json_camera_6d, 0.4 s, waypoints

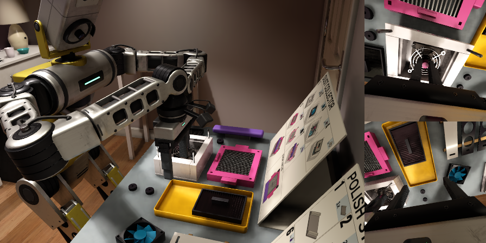R -14 100 747, 6 90 43, -35 42 -84, 88. L 8 81 979, 6 90 42, -35 42 -84, 16. Base. Camera 1351, -6 -90 -43
{"right": {"position": [-0.014, 0.100, 0.747], "rotation": [0.933, 0.103, -0.344, -0.354, 0.418, -0.836], "gripper": 0.088}, "left": {"position": [0.008, 0.081, 0.979], "rotation": [0.935, 0.098, -0.341, -0.350, 0.418, -0.838], "gripper": 0.016}, "base": [0.000, 0.000, 0.000]}

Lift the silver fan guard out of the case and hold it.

{"right": {"position": [-0.014, 0.100, 0.747], "rotation": [0.933, 0.103, -0.344, -0.354, 0.418, -0.836], "gripper": 0.088}, "left": {"position": [0.007, 0.079, 0.978], "rotation": [0.934, 0.098, -0.345, -0.353, 0.416, -0.838], "gripper": 0.011}, "base": [0.000, 0.000, 0.000]}
